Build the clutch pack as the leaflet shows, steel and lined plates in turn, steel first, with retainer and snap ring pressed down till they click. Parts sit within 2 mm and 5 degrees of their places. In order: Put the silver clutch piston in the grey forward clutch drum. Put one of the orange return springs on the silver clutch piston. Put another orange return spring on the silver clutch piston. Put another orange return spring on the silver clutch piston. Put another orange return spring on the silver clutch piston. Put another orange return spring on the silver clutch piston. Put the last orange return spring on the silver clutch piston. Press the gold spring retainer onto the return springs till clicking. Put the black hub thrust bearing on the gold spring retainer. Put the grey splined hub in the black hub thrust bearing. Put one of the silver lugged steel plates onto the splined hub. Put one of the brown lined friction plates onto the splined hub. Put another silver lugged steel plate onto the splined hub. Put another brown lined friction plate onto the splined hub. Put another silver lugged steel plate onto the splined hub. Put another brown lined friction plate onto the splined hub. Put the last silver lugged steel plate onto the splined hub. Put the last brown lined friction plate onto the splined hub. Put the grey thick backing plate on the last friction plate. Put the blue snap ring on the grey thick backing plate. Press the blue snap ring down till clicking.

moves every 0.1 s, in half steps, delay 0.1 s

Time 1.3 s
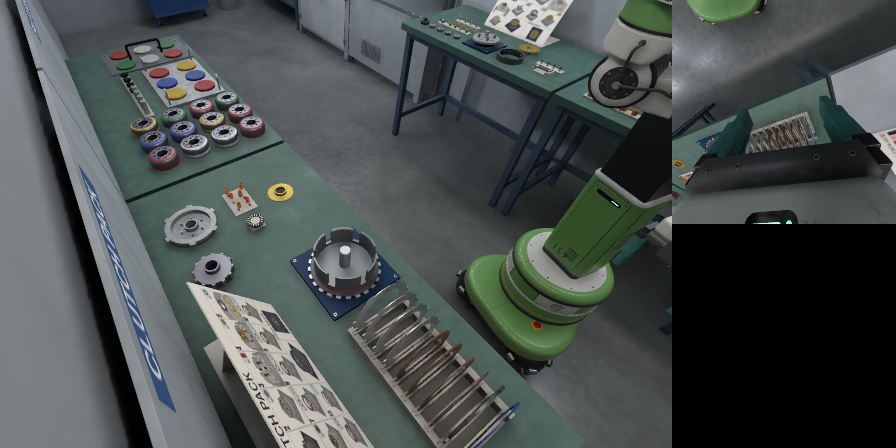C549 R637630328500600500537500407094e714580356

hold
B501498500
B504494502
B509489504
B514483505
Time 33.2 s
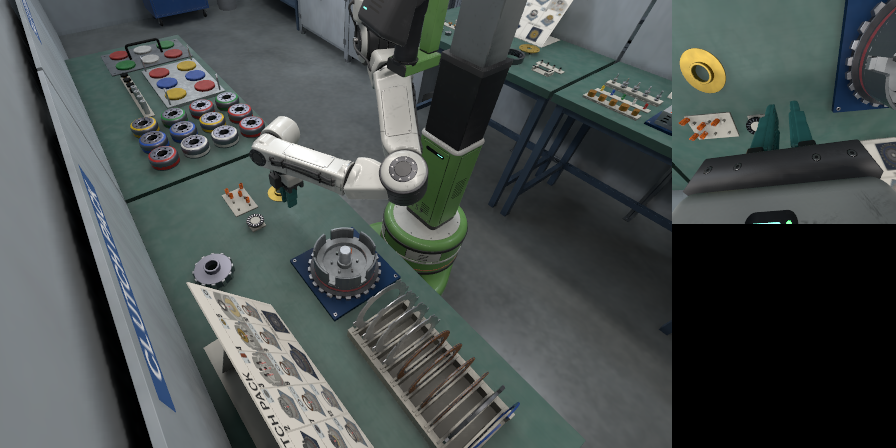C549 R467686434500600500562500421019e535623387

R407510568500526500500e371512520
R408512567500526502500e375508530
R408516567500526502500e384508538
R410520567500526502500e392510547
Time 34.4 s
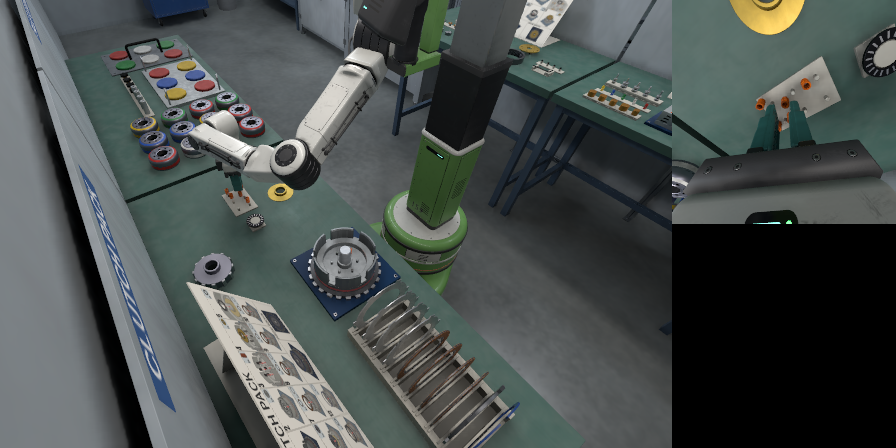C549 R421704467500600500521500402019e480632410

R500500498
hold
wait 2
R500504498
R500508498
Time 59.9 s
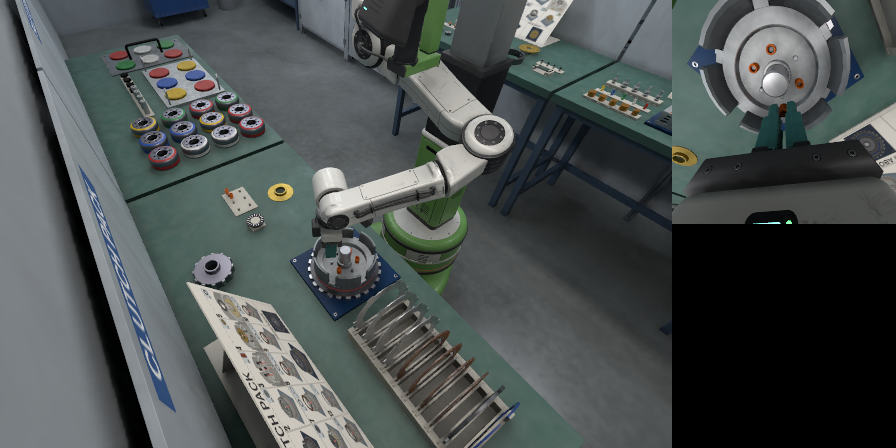C549 R500693390500600500508500400011e578608396

R500518500
hold
hold
hold
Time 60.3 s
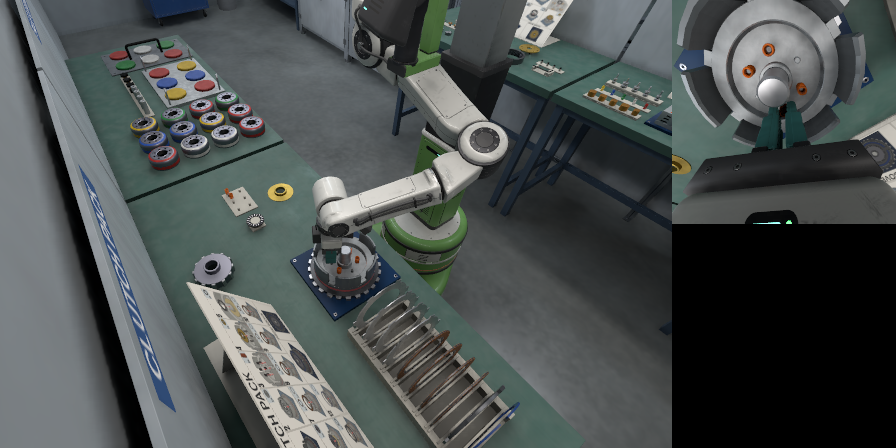C549 R500698390500600500508500400011e577611397

R500500502
R501504504502498500500
R503506505
R503508503
R500508502
R500508500
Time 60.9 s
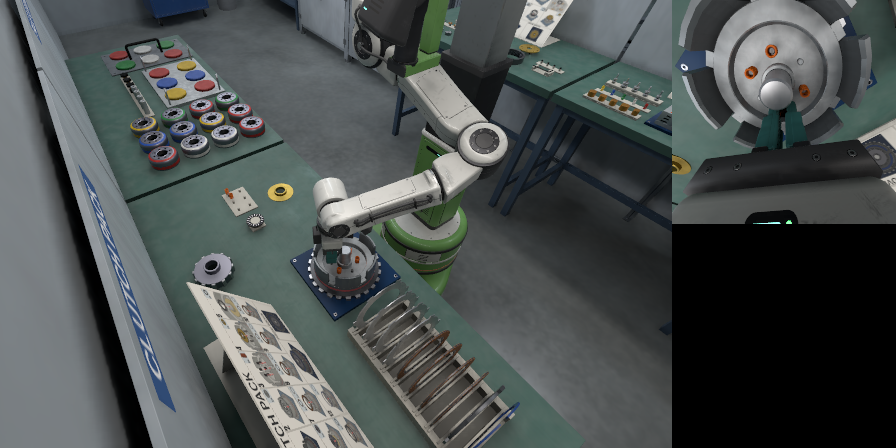C549 R500699390500600501509500400011e578612397

R500508500
R500508502
R498508502
R500506500
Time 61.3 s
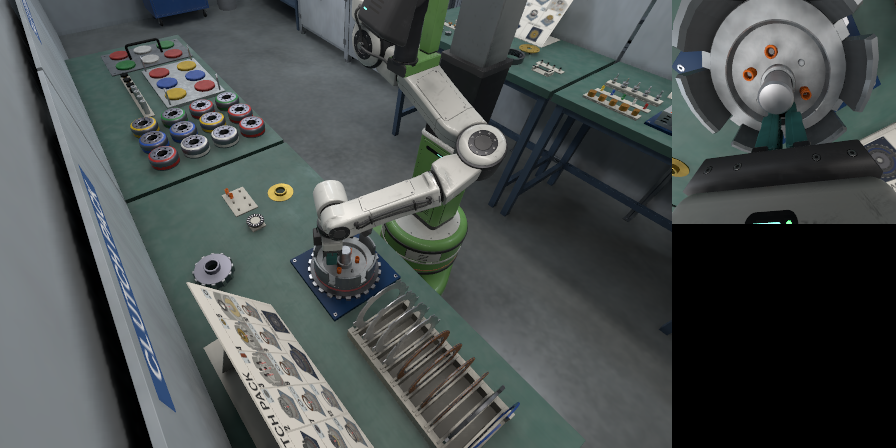C549 R500701390500600501509501400011e577613397

R500504500
R500502500
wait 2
R500500500500500500510
R500500500500500500508
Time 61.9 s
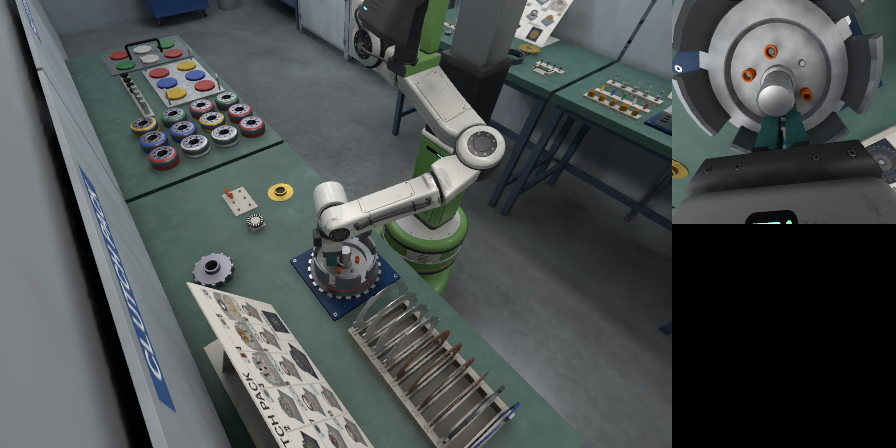C549 R500702390500600501509501400011e577614397

hold
hold
hold
hold
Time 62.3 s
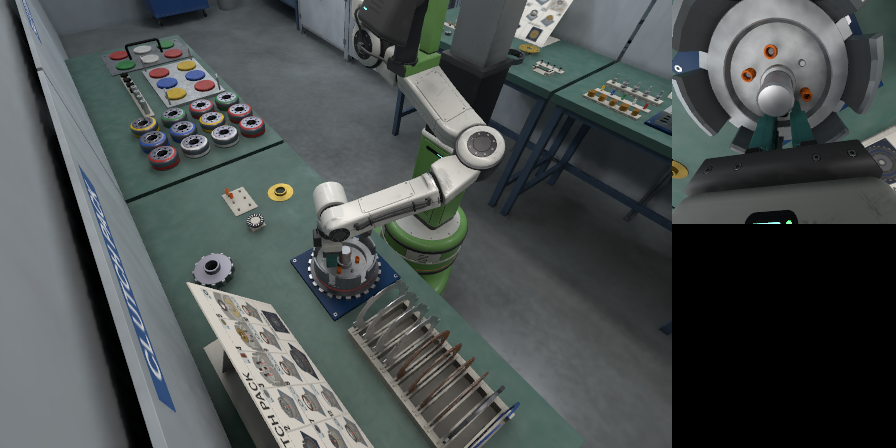C549 R500702390500600501509501400019e577614397

hold
hold
R500486500
R500470500
R500452500
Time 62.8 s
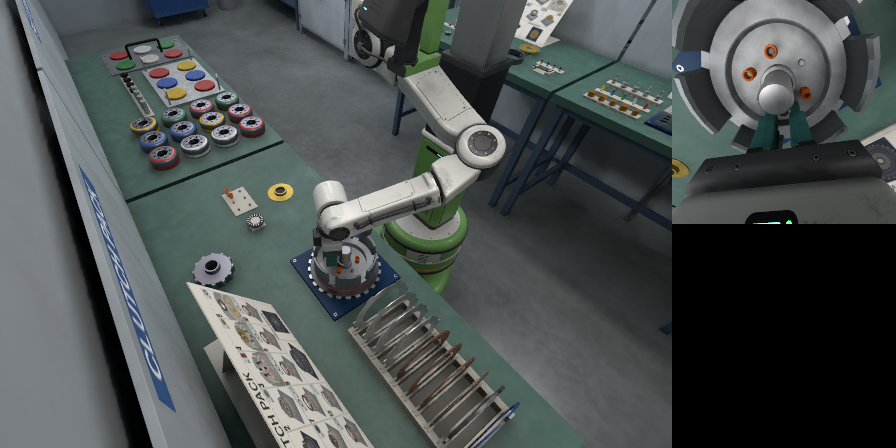C549 R500700390500600501509500400019e577613397

R498440502
R495438505500502500500
R485444514500506500500
R460460533500512500500e466480475
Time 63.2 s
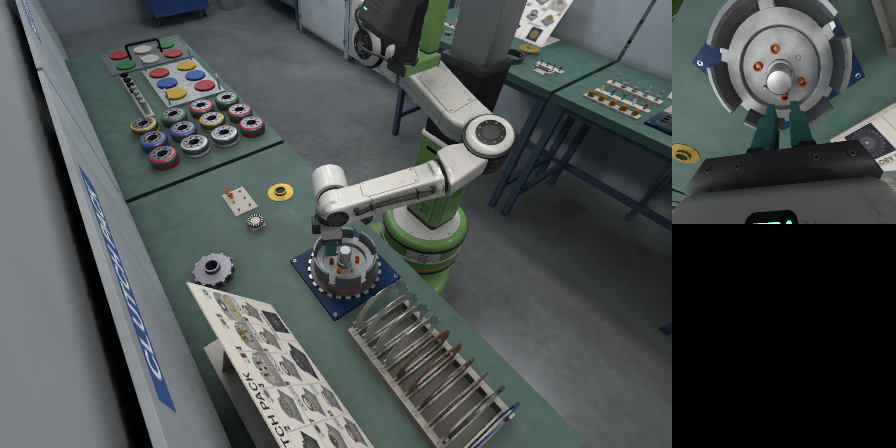C549 R499688391500600500508500400019e579607396

R436474555500518500500
R421490569500522500500
R416498572500524500500
R414504574502524500500
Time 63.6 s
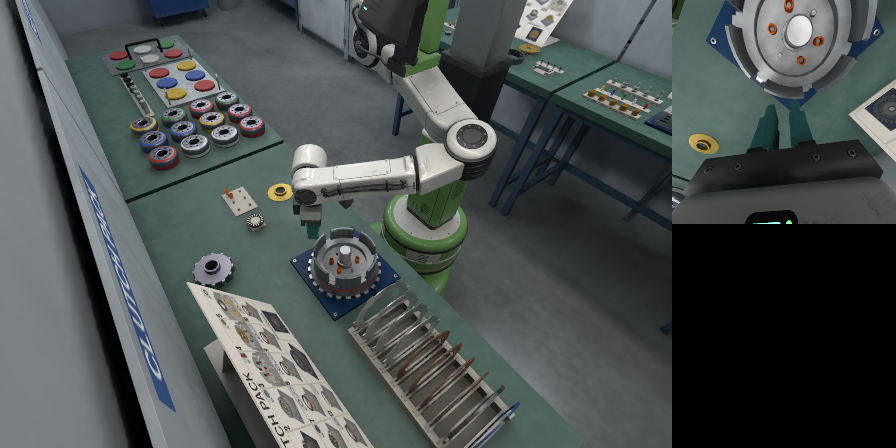C549 R486684402500600500495500400019e568606390

R412506575500522500500e388526474
R412508575500522500500e383522479
R414508574500524500500e380522488
R414508574500524500500e379526498
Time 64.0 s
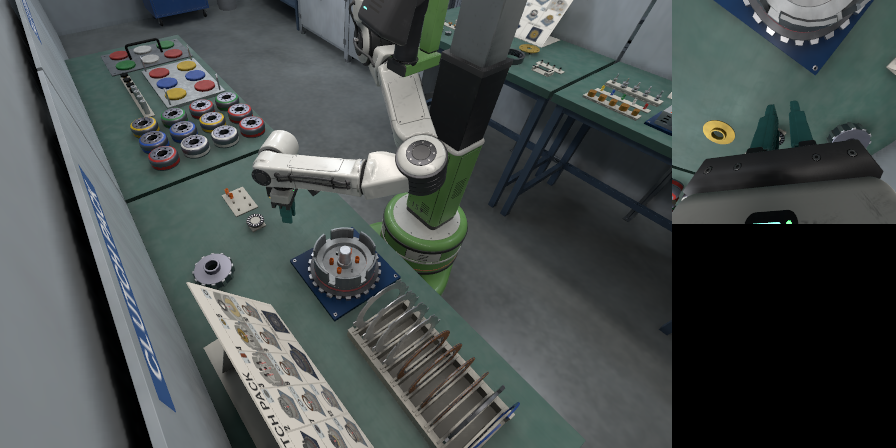C549 R468685418501600500478500402019e545611384

R414508574500522502500e380522506
R415508576500522502500e380516512
R414508574500524500500
R414510574500524500500
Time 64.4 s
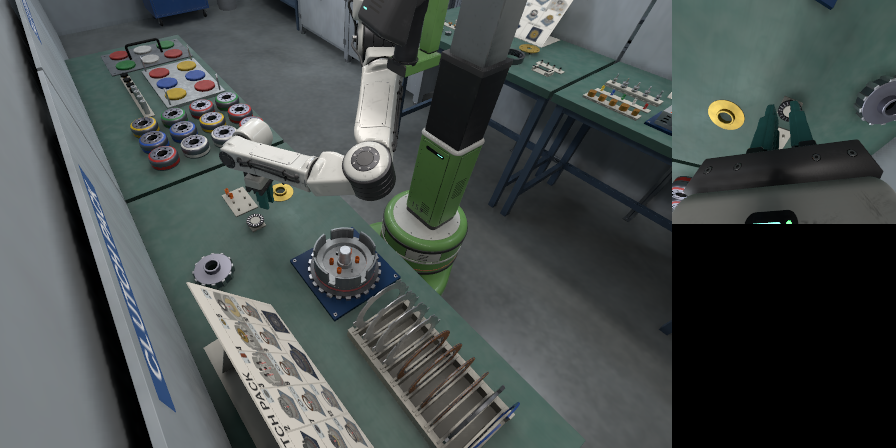C549 R450687433500600500462500407019e520616385

R414514574500524502500
R414516574500522502500
R416520574500522502500e397512552
R418526572500522502500e402510557
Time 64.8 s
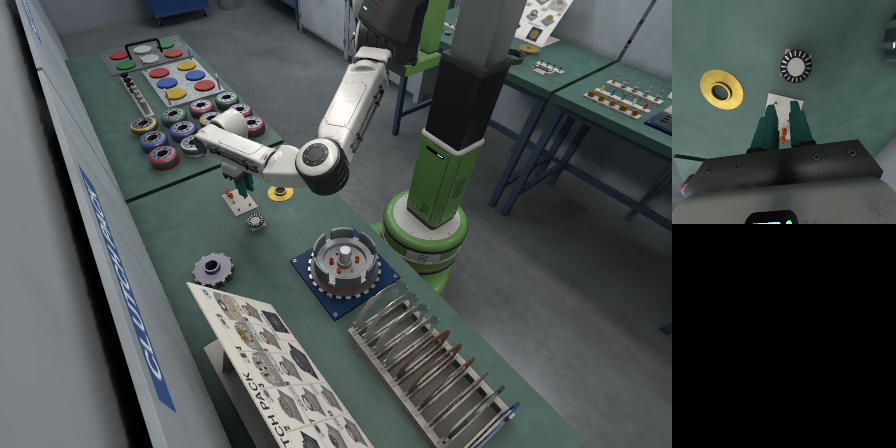C549 R432690448501600500447501415019e496619393

R421534567500524502500e411512561
R433546558500520500500
R450552544500514502500
R472548523500508502500
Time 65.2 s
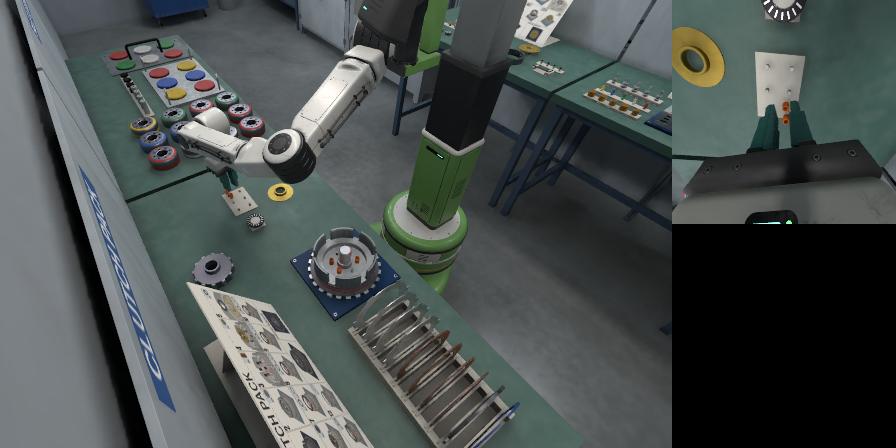C549 R417698462501600500435501424019e477622405

R489536507
R498520500
hold
hold
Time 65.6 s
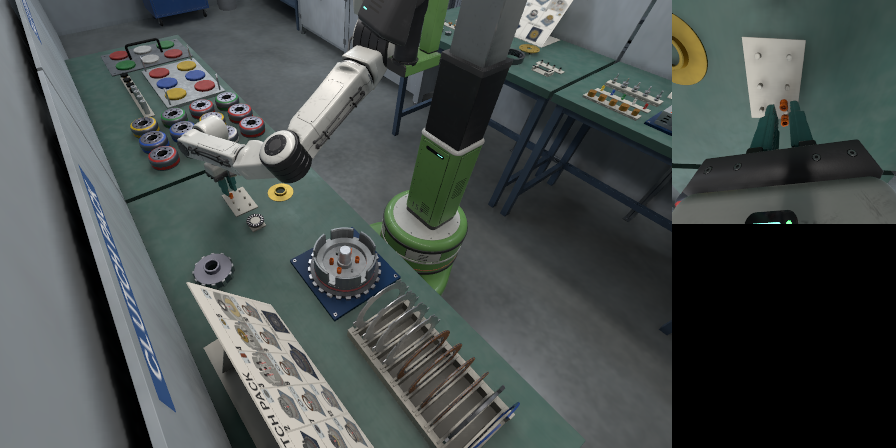C549 R414705464500600500433501426019e474626410

hold
R502502500
R502504500
R502508500
R500510500
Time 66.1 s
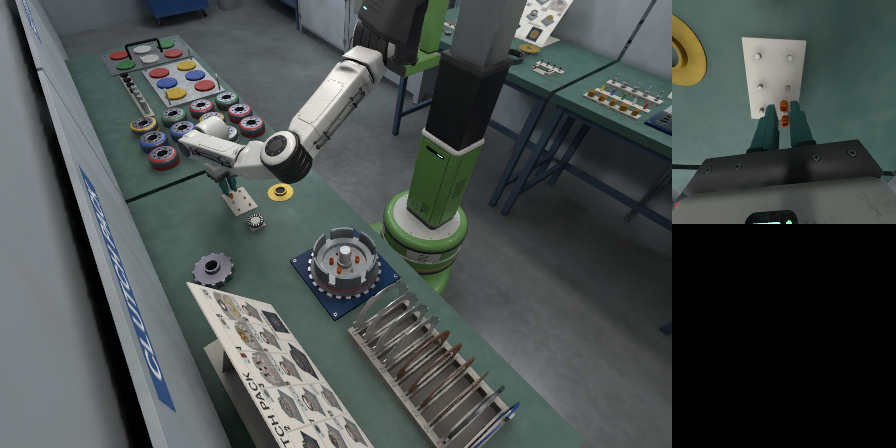C549 R415705463500600501433501426019e475627410

R502510500498500500500
R502510500
R500510500
R500510500
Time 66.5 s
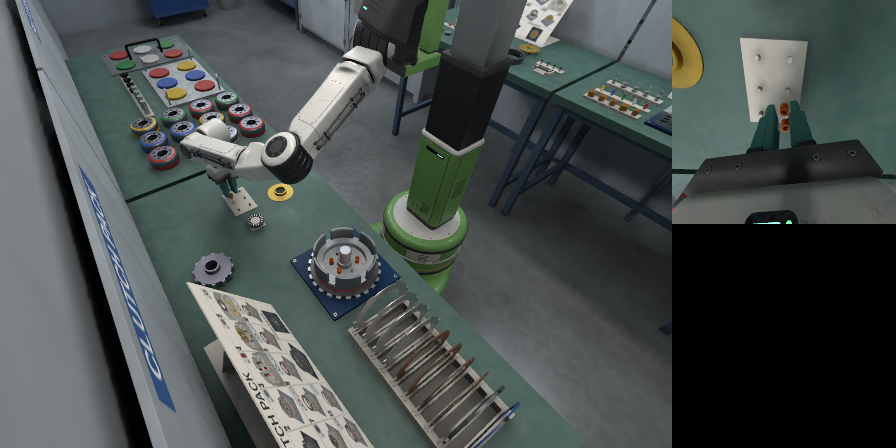C549 R415708463500600500433500426019e475628410

R500510500500500500481
R500508500
R500506500
hold
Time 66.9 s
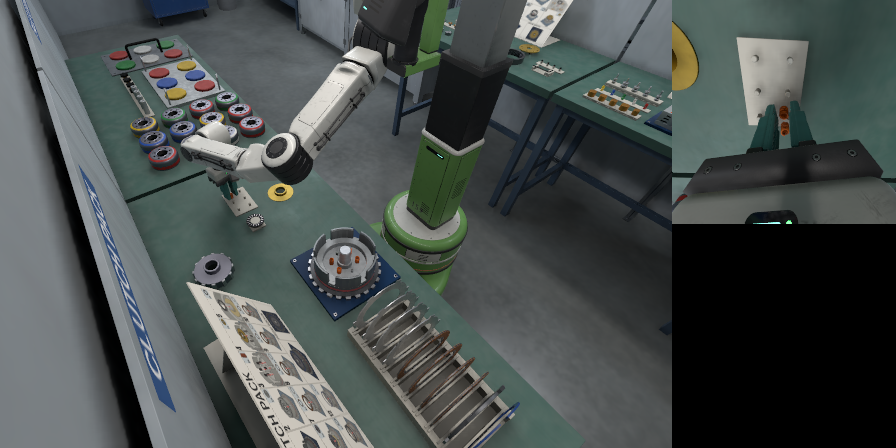C549 R415710463500600500433500425019e475629411

hold
hold
hold
hold
R500484500
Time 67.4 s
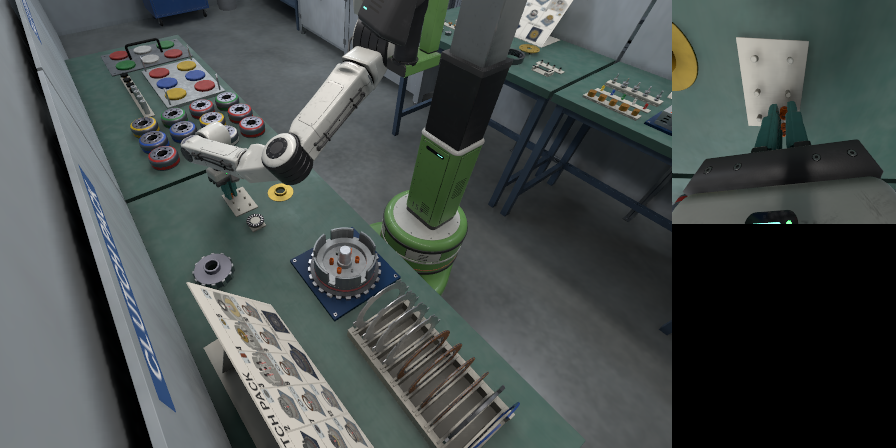C549 R415710463500600500433500426012e475629411

R502468500e497480488
R509452494e502470479
R519444484500502500500
R544446466500504500500
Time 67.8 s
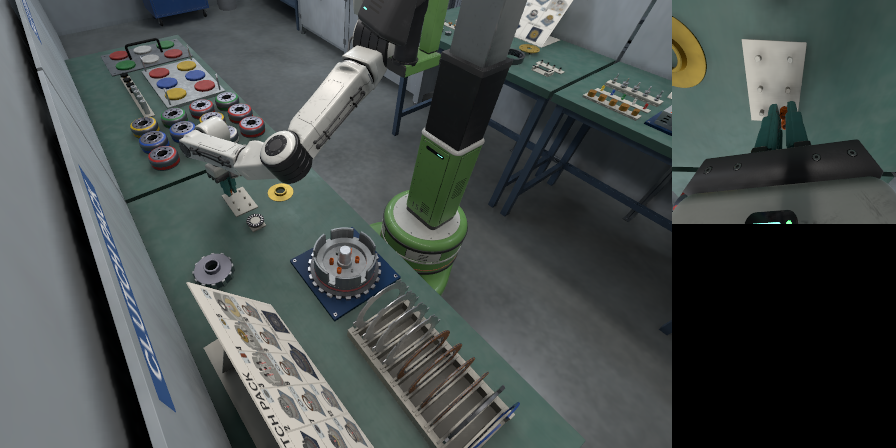C549 R416704463500600500433500425012e475626409

R568454446500506500500
R585464432500506498500
R589472429502506498500e594474436
R591478429500506498500e600470441
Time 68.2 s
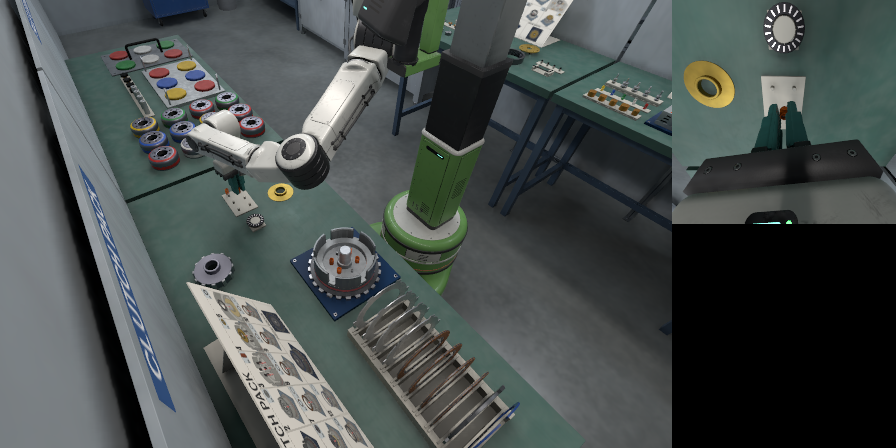C549 R428695453499600500431499428012e487621397

R592480426500506500500e605468448
R592480426500506500500
R592480426500506498500
R593480428500506498500
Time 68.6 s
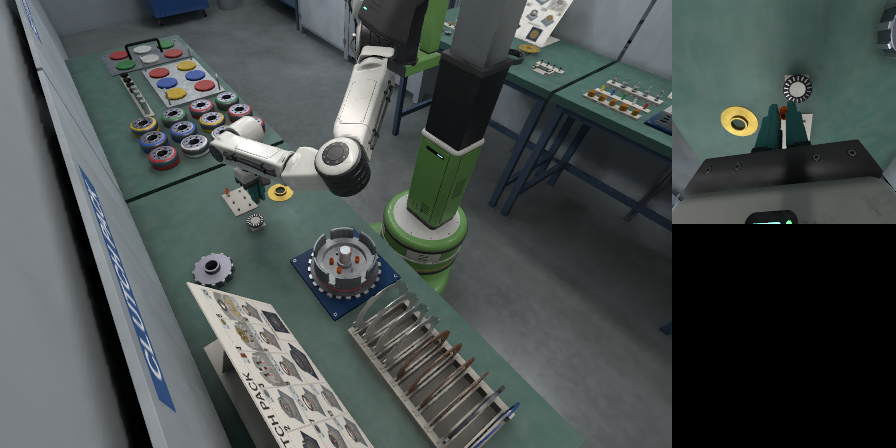C549 R447690438499600500428499431012e509614386

R593482428500506498500
R590480427e620450486
R590480427500506500500
R591480429500506500500
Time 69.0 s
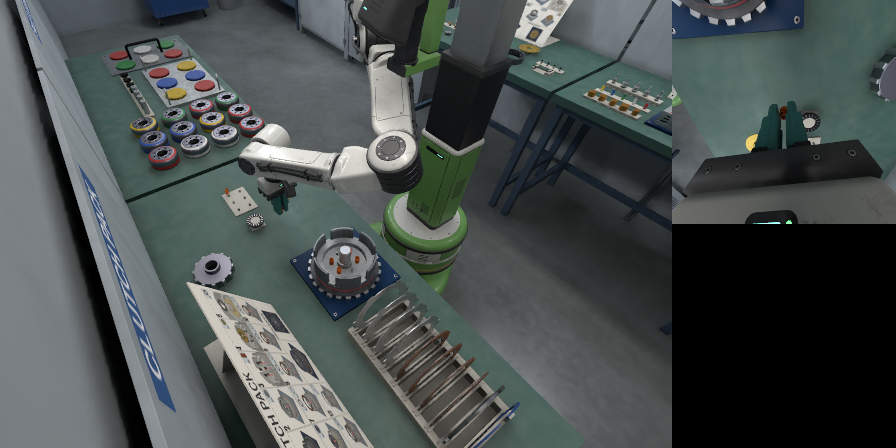C549 R466686423500600500425499434012e534606382

R593482428500506500500e635482525
R592482426500506498500e638508541
R592484426502506498500e626510550
R590488427500506500500
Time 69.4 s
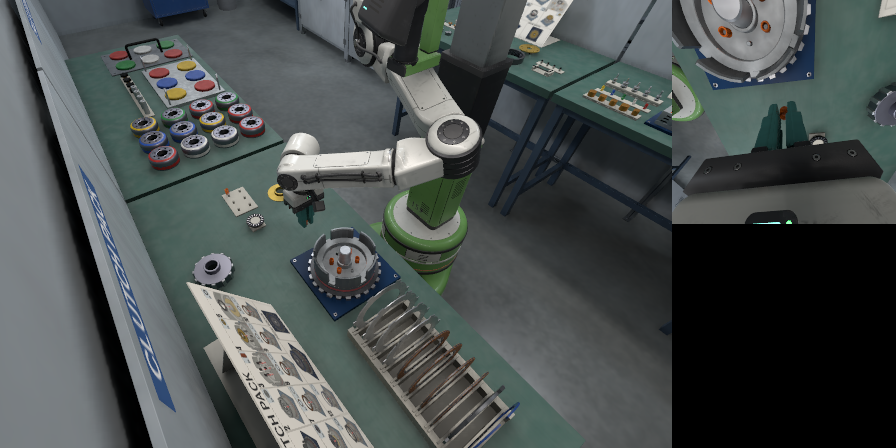C549 R485682408500600500422499437012e562601387

R592492426500506500500
R593502428500506500500
R587510429
R569526444498504500500
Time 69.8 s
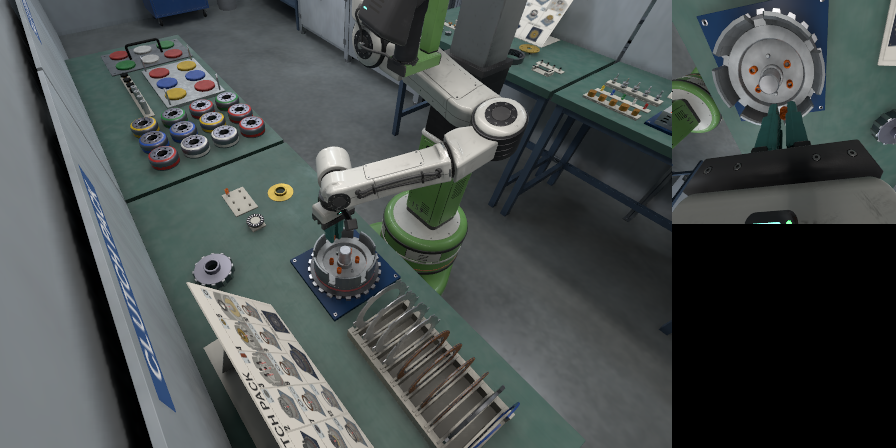C549 R504681393500600500419500441012e583597397

R551542460
R528556479
R510562492
R502556498500500498500
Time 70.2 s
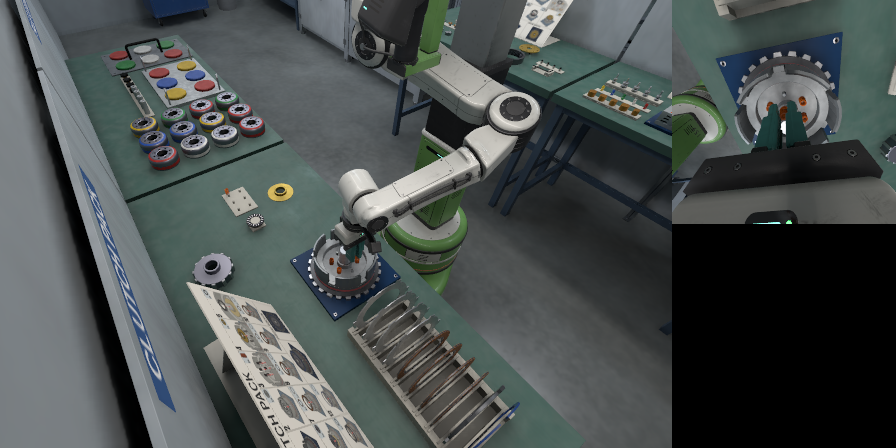C549 R515689384499600500418499442012e590600403

R500542500
R500522500
hold
hold
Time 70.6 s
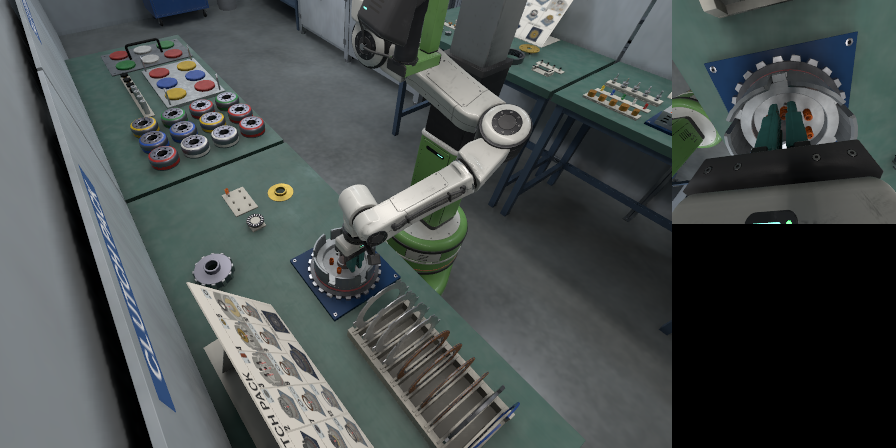C549 R516698383500600500418500442012e588605403

hold
R498500500
R498504500
R498508500
R498508500
